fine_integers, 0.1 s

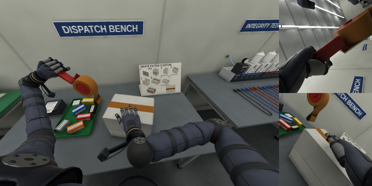R 343 147 974, 29 18 -94, 79 51 34, 20, tips 56 104 75, 27 139 101, 6 138 116, -17 144 99, -40 123 86. L 476 517 1201, 89 -41 21, 46 76 -46, 0, tips 36 -61 104, 20 -35 73, 6 -34 71, -9 -30 67, -21 -29 65. Base. Head 16 42. Camera 131 25 1413, 72 21 -67, 28 -96 0
34309,14748,97418,14115,25744,4533,1988,5553,10392,7453,2686,13940,10131,617,13821,11601,-1712,14357,9911,-3985,12257,8552,47596,51692,120065,-389,13999,-7674,0,3585,-6144,10412,1959,-3471,7278,552,-3375,7111,-894,-3025,6706,-2086,-2945,6457,0,0,0,2807,7302

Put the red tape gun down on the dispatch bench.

36351,13238,99685,14141,25775,4493,2744,5560,10418,7469,2675,14340,9717,409,14968,10583,-1756,14453,9774,-3988,12254,8556,47404,53746,121027,-1216,13494,-8356,0,3461,-6527,10189,2060,-4540,5454,443,-4469,5602,-1128,-4020,4898,-2193,-4044,4554,-1,0,-5,2781,7301
